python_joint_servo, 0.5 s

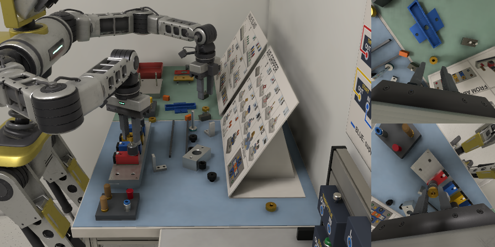R joints 96 47 -93 127 -87 89 -164, 335 -144 112, 0 0 -100, -90 43 0, 25. L joints 82 43 -84 82 -96 90 3, 516 245 70, 0 0 -100, 59 81 0, 39. Torso joints 404. Base. Camera 583 -1149 676, -9 88 -46, 100 8 -3
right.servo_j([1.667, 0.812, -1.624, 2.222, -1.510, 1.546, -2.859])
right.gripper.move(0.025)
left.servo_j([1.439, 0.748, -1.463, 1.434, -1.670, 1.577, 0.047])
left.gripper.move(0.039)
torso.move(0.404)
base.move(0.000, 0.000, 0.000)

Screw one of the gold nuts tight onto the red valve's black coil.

right.servo_j([1.649, 0.812, -1.636, 2.224, -1.535, 1.533, -2.856])
right.gripper.move(0.012)
